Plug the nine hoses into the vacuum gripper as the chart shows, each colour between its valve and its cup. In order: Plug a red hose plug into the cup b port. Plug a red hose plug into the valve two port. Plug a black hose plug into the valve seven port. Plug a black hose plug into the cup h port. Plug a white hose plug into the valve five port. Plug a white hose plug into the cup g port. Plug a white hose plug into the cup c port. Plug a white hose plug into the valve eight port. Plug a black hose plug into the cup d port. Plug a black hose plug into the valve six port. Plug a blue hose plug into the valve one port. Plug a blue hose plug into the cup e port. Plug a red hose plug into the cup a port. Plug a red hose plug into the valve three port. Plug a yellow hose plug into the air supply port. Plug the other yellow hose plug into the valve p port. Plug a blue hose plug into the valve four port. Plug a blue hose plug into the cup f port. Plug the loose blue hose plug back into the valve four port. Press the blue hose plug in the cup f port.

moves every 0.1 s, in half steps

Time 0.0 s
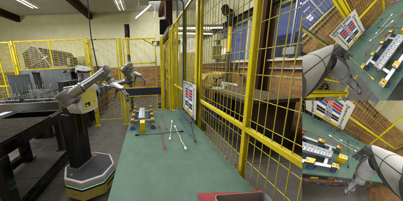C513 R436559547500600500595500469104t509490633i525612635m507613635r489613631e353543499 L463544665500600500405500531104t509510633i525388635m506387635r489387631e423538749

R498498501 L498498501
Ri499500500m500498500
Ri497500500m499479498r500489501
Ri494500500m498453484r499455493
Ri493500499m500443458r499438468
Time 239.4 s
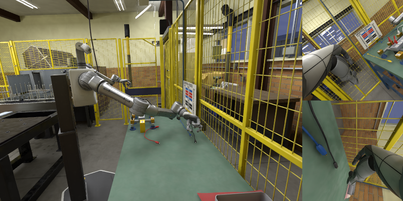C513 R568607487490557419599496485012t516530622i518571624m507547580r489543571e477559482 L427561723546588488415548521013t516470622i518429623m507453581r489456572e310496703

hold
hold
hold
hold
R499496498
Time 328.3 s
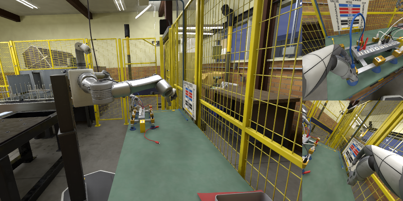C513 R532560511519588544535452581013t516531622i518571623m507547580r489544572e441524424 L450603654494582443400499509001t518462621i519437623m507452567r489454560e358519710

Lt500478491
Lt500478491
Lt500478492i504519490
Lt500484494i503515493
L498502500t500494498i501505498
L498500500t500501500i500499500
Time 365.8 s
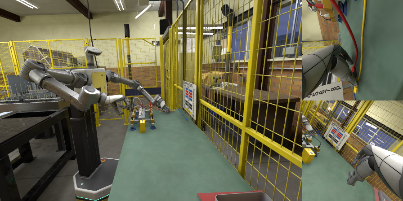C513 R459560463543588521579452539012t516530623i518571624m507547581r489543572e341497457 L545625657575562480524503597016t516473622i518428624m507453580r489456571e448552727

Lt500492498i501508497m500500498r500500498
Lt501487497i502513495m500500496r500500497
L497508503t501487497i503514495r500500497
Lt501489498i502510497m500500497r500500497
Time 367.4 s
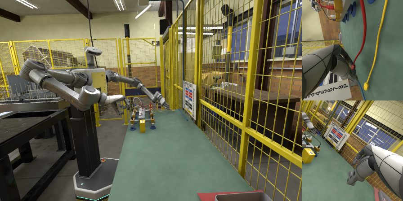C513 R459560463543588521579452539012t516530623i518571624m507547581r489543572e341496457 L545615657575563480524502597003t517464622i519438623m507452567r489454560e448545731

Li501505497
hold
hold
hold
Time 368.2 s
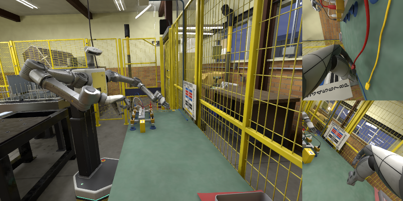C513 R459560463543588521579452539012t516530623i518571624m507547581r489543572e341497457 L545614657575563480523503597003t517464622i519438623m507452567r489454560e447544732

L476450496495472503500
L475440494497468505500
L475436494497466512500
L475436494496466516500t500494498i501505498
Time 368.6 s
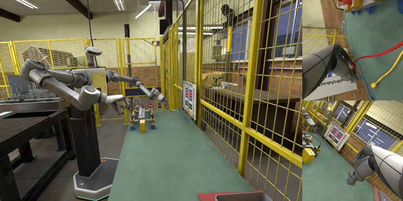C513 R459560463543588521579452539012t516530623i518571624m507547581r489543572e341497457 L540602656574567496499507600003t517464622i519438623m507452567r489454560e443539737

L475434494499468518500t500494498
L474434496500472523500t500493498i501506498
L476434496503476530500t500492497i501508496
L474438496504480532500t501490497i502509496
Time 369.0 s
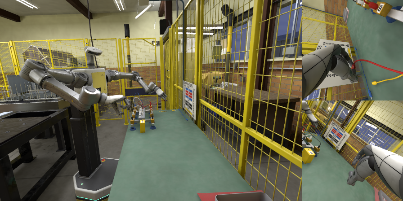C513 R460560463543588521579452539012t516530623i518571624m507547581r489543572e341497457 L535589655562578510478505597003t517464622i519438623m507452567r489454560e446522738

L473440493504484534500t501489496i502510495
L473444493505488536500t501488496i502511494
L472448489505492538500t501488496
L469452486506496541500t501487496i502512494
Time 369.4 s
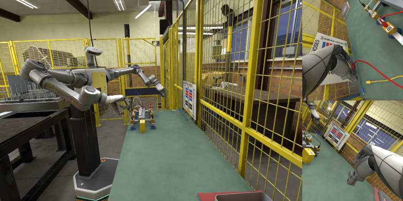C513 R459560463543588521579452539012t516530623i518571624m507547581r489543572e341497457 L529579654540590518468495595002t517463622i519439623m507452567r489454560e450502734

L463456482506500541500t501487496
L460460477505504538500t501488496
L459464475505508538500t501488495
L459468473503510538500t501488495
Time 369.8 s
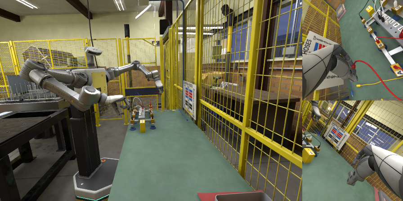C513 R460560463543588521579452539012t516530623i518571624m507547581r489543572e341497457 L521572650517596521472485595002t517463622i519439623m507452567r489454560e453492727

L456474470503512538500t501488496
L453480465503516538500t501488496
L451484465501518535500t501488496
L449486464499518535500t501488496
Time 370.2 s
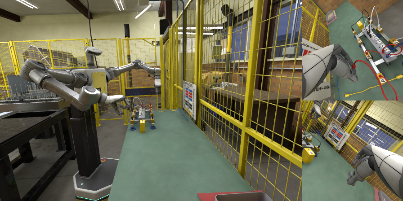C513 R460560463543588521579452539012t516530623i518571624m507547581r489543572e341496457 L509567643491597523489477597002t517463622i519439623m507452567r489454560e458490721

L449488464500520533500t501488496
L449490464500522533500t501488496
L449490464498522532500t501488496e532510455
L450490462496522532500t501488496
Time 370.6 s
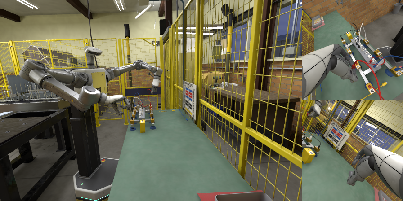C513 R459560463543588521579452539012t516530623i518571624m507547581r489543572e341496457 L497565636472593525509476597002t517463622i519439623m507452567r489454560e463491714

L448490462496524530500t501488496
L448496462496526530500t501488496
L448502462496526530500t501488496
L449510464495526528500t501488495
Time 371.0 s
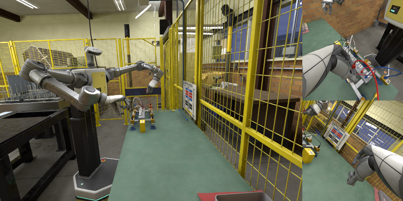C513 R459560463543588521579452539012t516530623i518571624m507547581r489543572e341496457 L487563629460587529528482594002t517463622i519439623m507452567r489454560e469495705

L449522466493526527500t501488495e530536448
L450540469494526525500t501488496
L459568475495522521500t501492498i502508497
L471592484496516516500t501490497i502510496
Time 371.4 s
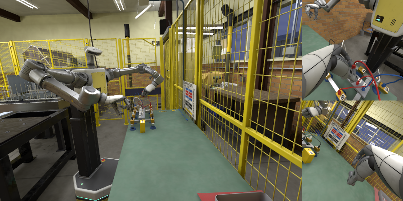C513 R459560463543588521579452539012t516530623i518571624m507547581r489543572e341496457 L476571621450579535550493586002t517463622i519439623m507452567r489454560e475505696

L483602494498510510500t501489496i502511495e516570463
L490598499499506506500t501487495i502513493e512560470
L494582500t501487495
L496562501t501487496
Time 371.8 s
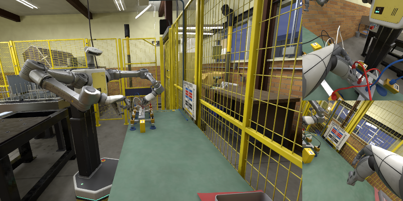C513 R460560463543588521579452539012t516530623i518571624m507547581r489543572e340497458 L473592620447576537555497584002t517463622i519439623m507452567r489454560e477518690

L498534501t501487496i502512494
Lt501490496i502510495
Lt500494498i501506497
Lt500495498i501505498
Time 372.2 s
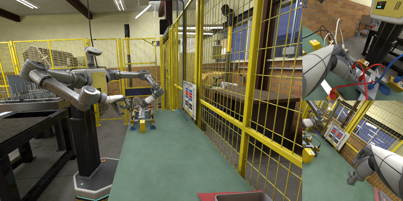C513 R459560463543588521579452539012t516530623i518571624m507547581r489543572e340497458 L473596620447577537555497584002t517464622i519439623m507452567r489454560e477521689

hold
hold
L499498504
L500498506
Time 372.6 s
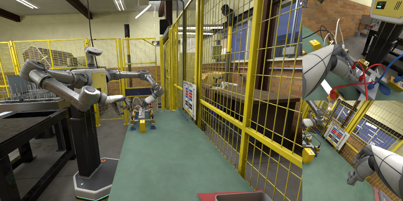C513 R459560463543588521579452539012t516530623i518571624m507547581r489543572e340497458 L473596620448577537555497584003t517464622i519439623m507452567r489454560e477521689

hold
hold
hold
L498506501501502504500
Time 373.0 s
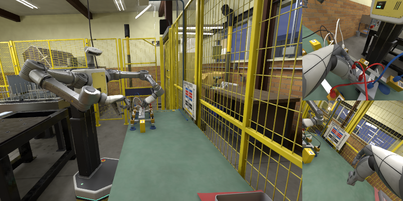C513 R459560463543588521579452539012t516530623i518571624m507547581r489543572e341497458 L473596621448577537555497584003t517464622i519439623m507452567r489454560e477521689

L496514501500506506500
L498518501
L499516504500502502500
L497512503
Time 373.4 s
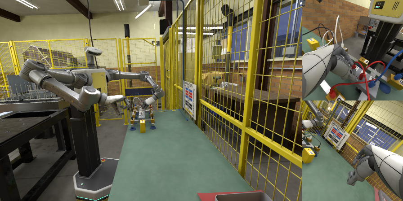C513 R460560463543588521579452539012t516530623i518571624m507547581r489543572e341497458 L473599621446575538557499582003t517464622i519439623m507452567r489454560e477524687

L497510503
L500508502
L500508502
Lt500493498i501507497
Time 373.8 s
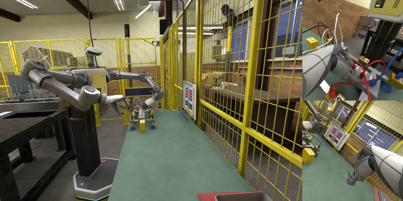C513 R459560463543588521579452539012t516530623i518571624m507547581r489543572e341497458 L473601620446575538557499582003t517464622i519439623m507452567r489454560e477526686

Lt500491498i501508497
Lt501490497i502509496
Lt501489496i502510495
Lt501485495i502514493m500500501
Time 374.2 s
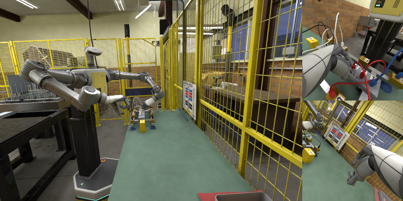C513 R459560463543588521579452539012t516530623i518571624m507547581r489543572e341497458 L473601620446575538557499582002t517464622i520439623m507452567r489454560e477526686

L497504503t502479492i503519489
L497508503t502479492
L497510503t502479492e500504494
L497514505t502479492i503519489e500504492
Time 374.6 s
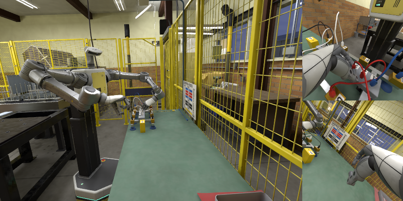C513 R459560463543588521579452539012t516530623i518571624m507547581r489543572e341496457 L474602620446575538557499582002t517463621i520439623m507452568r489454560e477526686

L497516505t502479492m500500499
L497516505t502479492
Lt502479492
Lt502479492
Lt502479492
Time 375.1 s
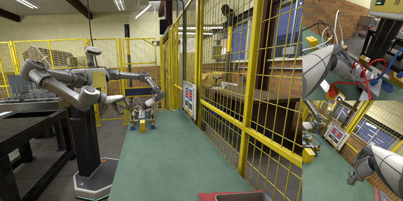C513 R459560463543588521579452539012t516530623i518571624m507547581r489543572e341496457 L473603620446575538557499582002t517463621i520439623m507452567r489454560e477526685

Lt502479492
Lt502479492
L497506505t501485495i502513493m500500503r500501502
L497502505t500497499i500500498m500501506r500501506
L497500505t499505501i497491501m500503509r500503510
L500496502t499507501i497490501m500501509r500502508
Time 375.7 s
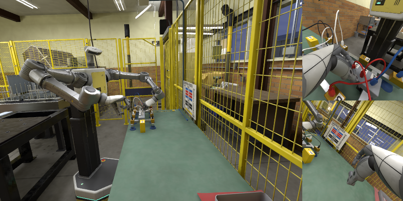C513 R460560463543588521579452539012t516530623i518571624m507547581r489543572e341496457 L474603621446575538557499582002t517463621i521438622m507453572r489455564e477526686

L507484496t499507501i498490501m500500507r500501505
L515472489t499503500i499497500
L520466487
L520466485t500502500i500499500
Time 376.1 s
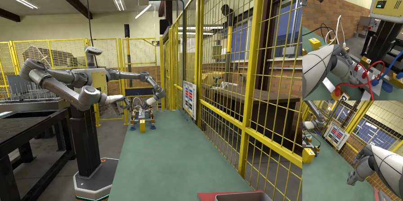C513 R459560463543588521579452539012t516530623i518571624m507547581r489543572e341496457 L476598619446575538557499582013t516470622i518428623m507453580r489457571e478525684

L520470487t499506500i499494500
L517474490t499509500i499491500
L515476491t498512502i499490502
L515476491t497515505i499490505
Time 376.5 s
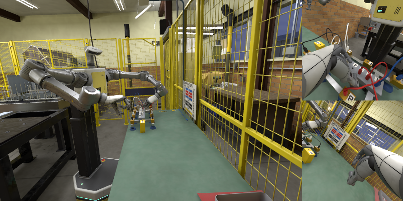C513 R459560463543588521579452539012t516530623i518571624m507547581r489543572e341496457 L481593616446575538557499582026t515479623i517419624m507453581r489457571e479523681

L515476489t496519508i499490508e504486476
L515476489t497516507i500494508
L518472488t498510503i500496505
L522468487t499507499i501497502
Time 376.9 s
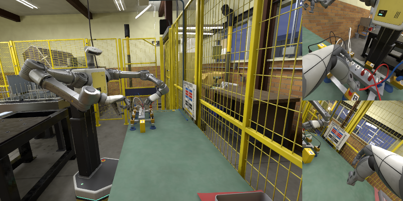C513 R459560463543588521579452539012t516530623i518571624m507547581r489543572e341496457 L484589613446575538557499582050t511497631i516409633m507453581r489457571e479520677

L525462484t500499501i500498501
L527454482t501494502
L535440484500500498500t501491501
L539428491499498496500t501495501e504466468
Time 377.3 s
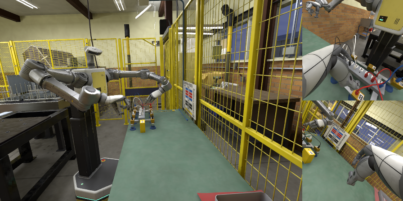C513 R460560463543588521579452539012t516530623i518571624m507547581r489543572e341496457 L491578609446575538557499582047t511493633i516406635m507453581r489457571e480517671

L541420510496494491500e501452494
L540420531494492484500
L538442545491488477500
L537468549490484473500
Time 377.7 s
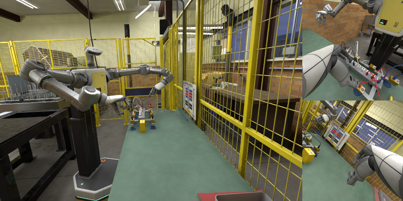C513 R459560463543588521579452539012t516530623i518571624m507547581r489543572e340496458 L500564613453582532552496586046t512492633i516406635m507453581r489457571e479506677

L537490549489484470500
L536498546489484468500e481476567
L534504546488482468500
L532506545488482468500
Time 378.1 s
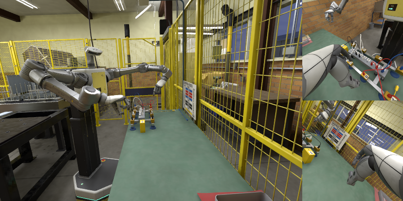C513 R460560463543588521579452539012t516530623i518571624m507547581r489543572e341496457 L509563622469593520539493592046t512492633i516406635m507453581r489457571e475501692

L531512547488482468500
L531514547489482468500t500498498i500502498
L531516547490482466500t501495495i500505495
L532514545490484466500t502493492i500508492e469492558
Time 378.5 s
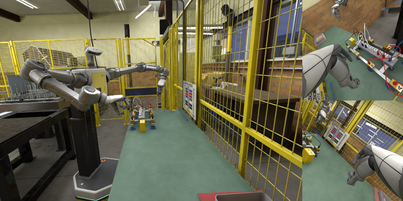C513 R459560463543588521579452539012t516530623i518571624m507547581r489543572e341496457 L517567631489599511525492596041t512489631i516410632m507453581r489457571e469500707

L530514543490484466500t502491491i500509491
L530514543490484466500t502491494i501509494
L530516543490484466500t502491497i501509497
L530516543490484466500i501505500
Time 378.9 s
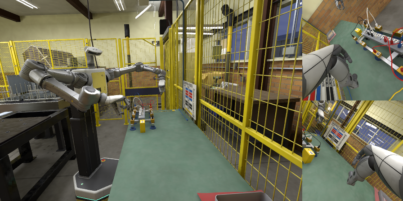C513 R459560463543588521579452539012t516530623i518571624m507547581r489543572e341497457 L524570639512599504512494599024t515478622i517422623m507453581r489457571e462499719

L530518543492484465500t501496500i501505500
L532518543492484465500t501497500i501505500
L532518543492486465500t501495500i500504500e473502532
L530522543495486464500e477502527
